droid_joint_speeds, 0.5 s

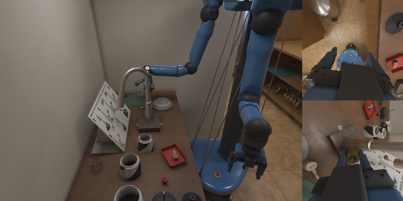R joints 14 9 88 45 -94 -165, 524 -166 143, 20 68 -71, 34 63 70, 39. L joints 50 7 102 0 -110 1, 331 520 146, 0 0 -100, 78 -62 0, 94. Torso joints 727. Base. Camera 803 867 780, -24 -82 -51, -95 30 -4

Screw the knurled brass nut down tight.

[-0.01, -0.01, 0.02, -0.01, 0.01, 1.16, 0.69, 0.00, 0.00, 0.00, 0.00, 0.00, 0.00, 0.00, 0.000, 0.000, 0.000, 0.000]
